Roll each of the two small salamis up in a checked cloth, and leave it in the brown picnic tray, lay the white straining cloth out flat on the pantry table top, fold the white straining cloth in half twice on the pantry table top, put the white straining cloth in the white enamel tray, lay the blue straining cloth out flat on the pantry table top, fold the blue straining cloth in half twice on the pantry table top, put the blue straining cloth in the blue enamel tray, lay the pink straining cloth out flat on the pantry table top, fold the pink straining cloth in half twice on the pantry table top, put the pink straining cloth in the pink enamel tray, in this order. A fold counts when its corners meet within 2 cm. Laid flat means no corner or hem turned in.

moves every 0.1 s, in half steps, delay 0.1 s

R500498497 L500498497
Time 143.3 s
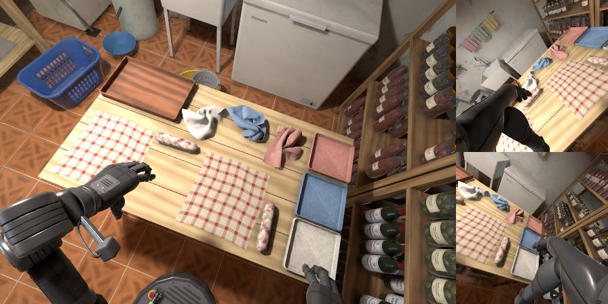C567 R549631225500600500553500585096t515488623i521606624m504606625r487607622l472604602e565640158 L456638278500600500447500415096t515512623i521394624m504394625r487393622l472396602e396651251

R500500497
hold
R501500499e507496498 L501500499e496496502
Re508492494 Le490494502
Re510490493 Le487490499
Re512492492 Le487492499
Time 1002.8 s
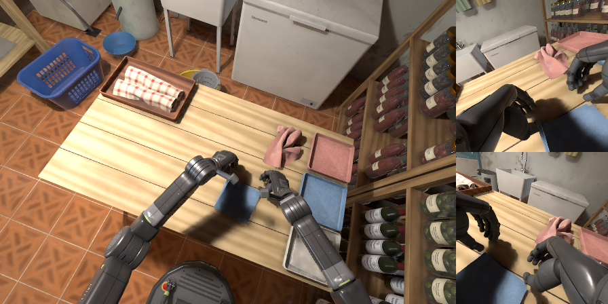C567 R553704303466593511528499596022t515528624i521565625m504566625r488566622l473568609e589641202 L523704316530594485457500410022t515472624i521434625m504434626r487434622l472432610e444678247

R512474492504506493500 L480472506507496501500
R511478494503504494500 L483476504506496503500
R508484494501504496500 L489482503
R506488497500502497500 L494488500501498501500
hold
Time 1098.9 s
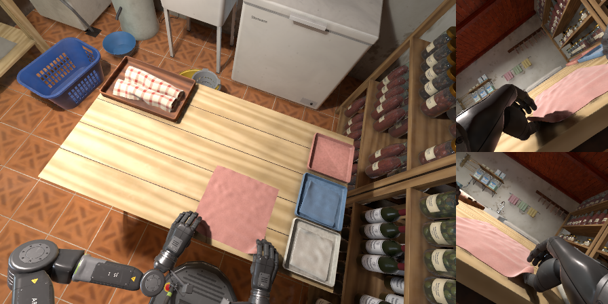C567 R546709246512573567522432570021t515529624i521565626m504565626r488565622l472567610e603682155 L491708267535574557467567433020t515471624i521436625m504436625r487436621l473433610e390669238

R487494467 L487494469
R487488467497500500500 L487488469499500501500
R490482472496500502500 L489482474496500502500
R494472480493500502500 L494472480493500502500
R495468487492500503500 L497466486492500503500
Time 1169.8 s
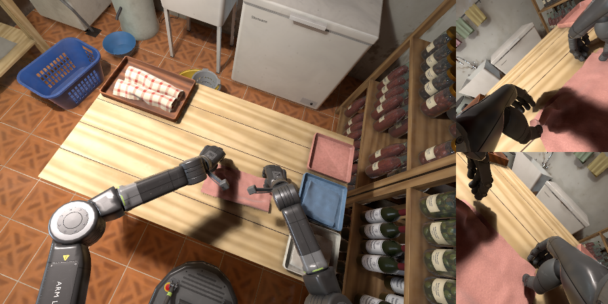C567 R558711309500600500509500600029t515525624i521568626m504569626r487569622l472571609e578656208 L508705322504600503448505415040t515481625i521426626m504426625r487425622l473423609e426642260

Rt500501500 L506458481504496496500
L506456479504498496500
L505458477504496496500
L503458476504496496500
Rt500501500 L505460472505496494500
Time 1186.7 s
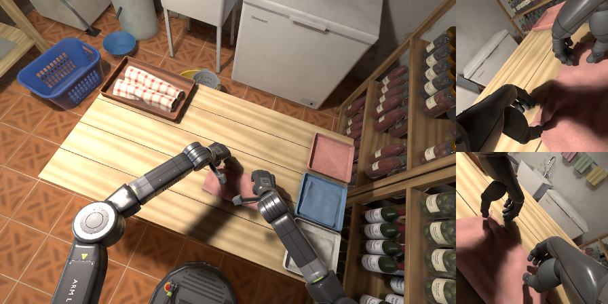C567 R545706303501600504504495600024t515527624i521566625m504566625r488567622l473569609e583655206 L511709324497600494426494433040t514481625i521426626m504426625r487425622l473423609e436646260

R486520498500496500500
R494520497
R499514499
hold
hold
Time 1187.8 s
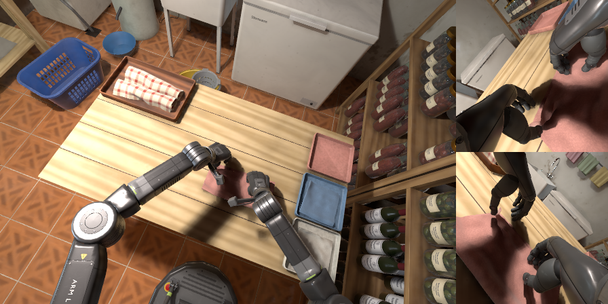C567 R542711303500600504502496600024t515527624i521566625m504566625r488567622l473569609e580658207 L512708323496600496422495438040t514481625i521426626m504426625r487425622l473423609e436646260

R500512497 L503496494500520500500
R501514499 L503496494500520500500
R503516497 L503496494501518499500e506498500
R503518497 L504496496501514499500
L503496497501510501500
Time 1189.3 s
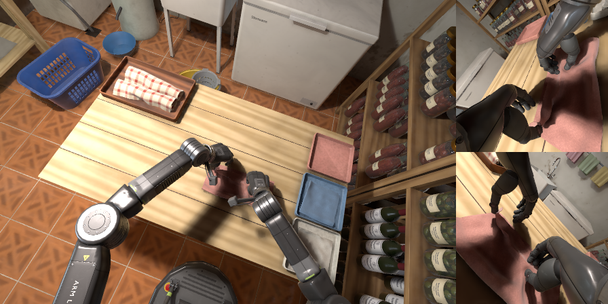C567 R542712303500600504502496600013t515535622i521562624m504564624r488562622l473563609e579658207 L512707322496600497411495455040t515481625i521426626m504426625r487425622l473423609e438647260

Rt500497501l500499500
Rt500496502i500502501
Rr500499500l500499500
Rl500499500
Rm500500501r500499500l500498500 L496498502500502500500
Rr500499500 L489498503500504500500
L485496505500504500500
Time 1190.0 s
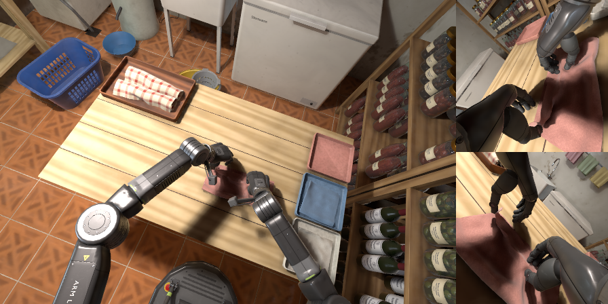C567 R542711303500600505502495600013t515535623i521562625m504563625r488559622l473561609e579658207 L512707323496600498410495456040t515480625i521426626m504426625r487425622l473423609e438647260

L483496504500504500500
Rt500496501 L483494504500506500500
L485496502t498503500
L486496503500504500500t497505500
L490498502t496507500
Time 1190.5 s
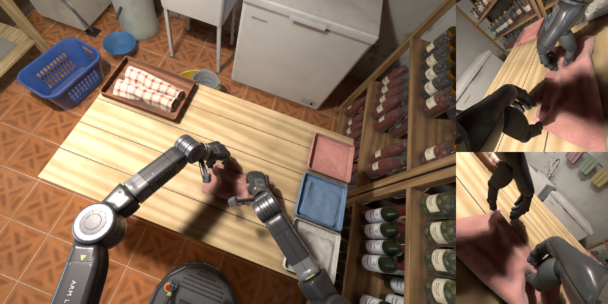C567 R542711303500600505502495600013t514534623i521563625m504563625r488559622l473560609e579658207 L508707323496600498409495459035t518476624i521426626m504426625r487425622l473423609e437647260

Lt495509500
Lt494510500
Lt494510501
L493498502t493510501
Lt493511501
R505520494 Lt492511500
R505522494
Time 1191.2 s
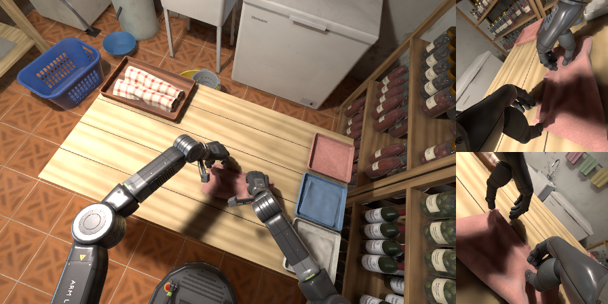C567 R541711303500600505501495600014t514534623i521564625m504563625r488559622l473560609e579658207 L508707324496600497408496460039t516479624i521426626m504426625r487425622l473423609e436647260

Lt492510500
hold
Lt493510500
Lt493510500
hold
L492498503500502503500
L487496502501508501500t493510500
L483494504500512500500
L479496505500512500500t492511500
L482496505499510501500
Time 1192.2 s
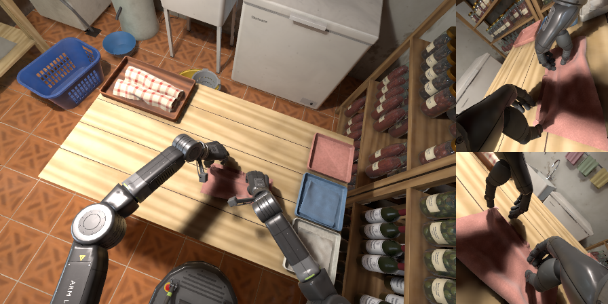C567 R541711303500600505501495600015t513534623i521564625m504563625r488559622l473560609e579658207 L507706324496600498407496464039t515480624i521426626m504426625r487425622l473423609e436648260

hold
hold
L492498503501502501500
Lt492512500
Lt492513500
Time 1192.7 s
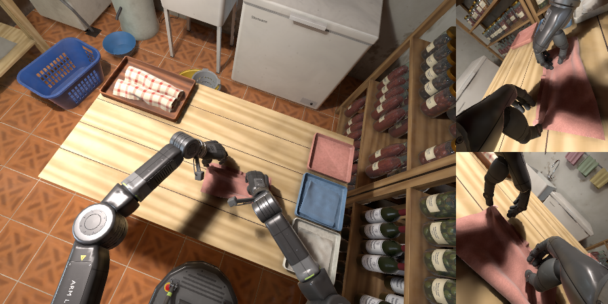C567 R541711303499600505501495600015t514534623i521564625m504563625r488559622l473560609e579658207 L506706324496600497405496468039t515479624i521426626m504426625r487425622l473423609e437648260

hold
Lt492513499
Lt492513499
hold
Lt492514500
L492496503
hold
hold
L492498503
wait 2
L471496511t492513499
L441490522
L434490524
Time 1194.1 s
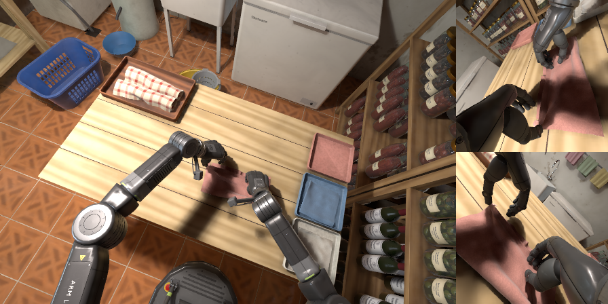C567 R541711303499600505501495600015t514534623i521564625m504563625r488559622l473560609e579658207 L505706324496600497405496469040t515481624i521426626m504426625r487425622l473423609e436648260

R510522493t498495502 L455494516t490515500
Lt502497500
Lt506490501
Lt507489501
Rr500499500 Lt504493500
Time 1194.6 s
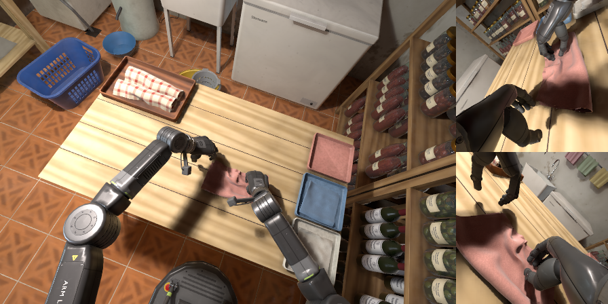C567 R541711303500600505502495600012t517536623i521564625m504563625r488559622l473560609e579658207 L496705328496600498405495468047t511488624i521426626m504426625r487425622l473423609e433648260

hold
hold
hold
L506498497
hold
hold
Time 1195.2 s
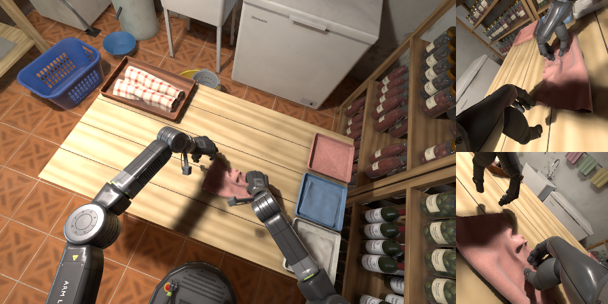C567 R541711303500600505502495600012t517536623i521564625m504563625r488558622l473560609e579658207 L496705328496600498405495469040t515481624i521426626m504426625r487425622l473423609e433648260

hold
R507516493 L501494499t500497500i500505500m500503500r500504500l500503500
R505508494 L504492498501500501500t500496500m500505500r500505500l500505500
R503498497500500500500i500499500 L504490498500500503500t500496500
R500488497m500499500l500499500 L503488497500500503500t500496500i500503500m500501500
R500482497 L500484494503492500500t500499500i500501500m500501500
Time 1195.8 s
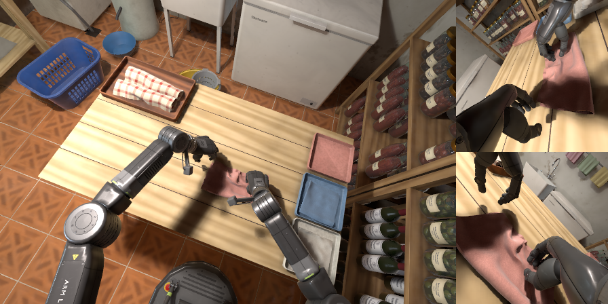C567 R541711303500600504502496600014t517535623i521564625m504563625r488558622l473560609e579658207 L497704328495600498405494469032t515477624i521430626m504430625r487430622l473427609e433647260

R500480497t499499500i500499500r500499500 L495482487504482498500t500499500
R500484497t500496500i500503500m500504500r500507500l500508500 L491482483504474496500e446482499
R501486496l500508500 L491482483504472496500e450480498
R503488497r500508500l500508500 L492480485504470496500
R504488498 L494480483504470496500
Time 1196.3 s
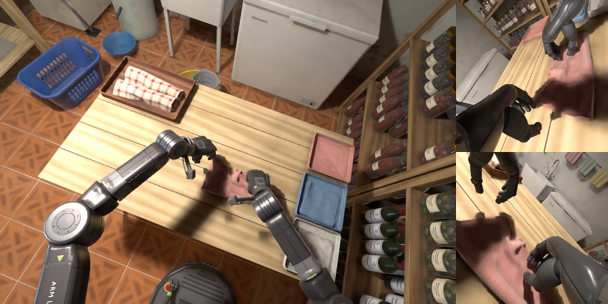C567 R541708303500600505502495600021t515528624i521565625m504565625r488562622l473565609e580657207 L496701326497600500411497454030t515476624i521431626m504431625r487430622l473428609e423643260

R506490497 L494480483503470494500
R506490497r500501500 L492482485503472494500
R503490497 L495486487503478497500
L495490490501486499500
L498494493501492499500
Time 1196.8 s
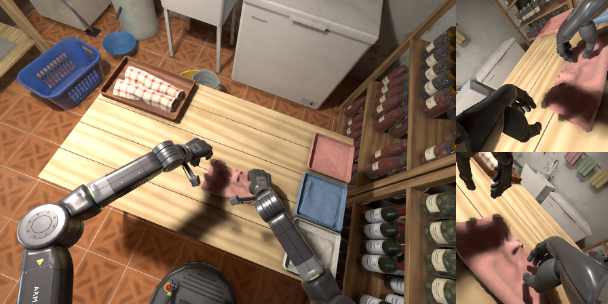C567 R542706303500600505502495600024t515527624i521566625m504566625r488567622l473569609e580656207 L494697323500600503425502434030t515476624i521431626m504431625r487430622l473428609e414640258

R503498497
hold
hold
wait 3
L498498496
hold
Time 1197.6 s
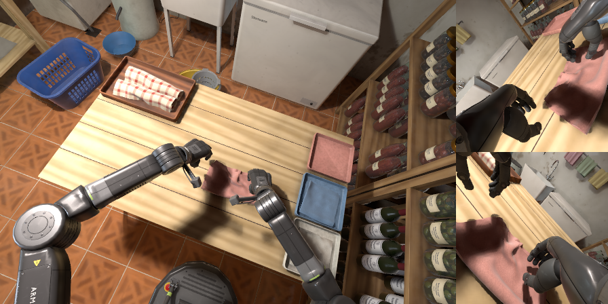C567 R542705303500600505502495600024t515527624i521566625m504566625r488567622l473569609e581656207 L494696322501600503427503431030t515476624i521431626m504431625r487430622l473428609e412639258

hold
hold
R503496497501494501500t500497500i500503500m500503500r500503500l500503500 L510500501500498500500
R506492497503486500500e510490498 L521506506501496499500
R508490497500478500500 L533510509501496499500
